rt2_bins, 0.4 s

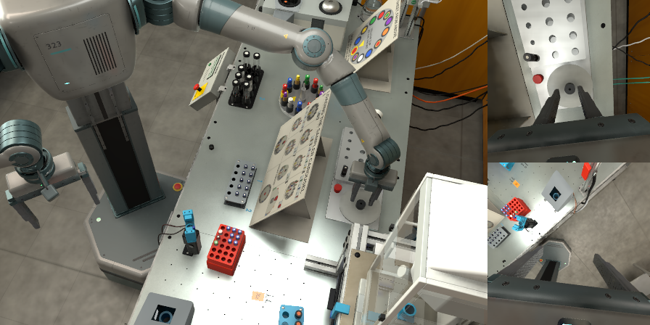R 493 -170 1304, 0 0 -100, 0 -100 0, 128. L 642 628 957, -2 0 -100, 67 74 -1, 46. Base. Camera 1128 -26 2254, -50 24 -83, 44 90 0

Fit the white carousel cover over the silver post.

0 128 128 128 128 128 128 0 128 128 128 128 128 128 164 128 128 128
